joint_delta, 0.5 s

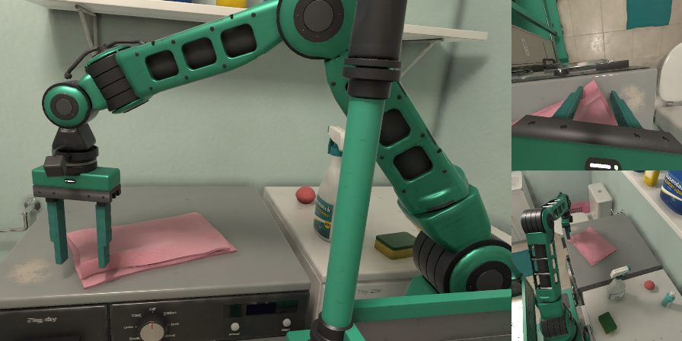R joints -84 33 -18 86 -19 61 -80, 435 567 904, 0 0 -100, 25 97 0, 66. Camera -219 408 1266, 94 -21 -28, -20 -98 7

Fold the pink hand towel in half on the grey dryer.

R517494531509545495627493
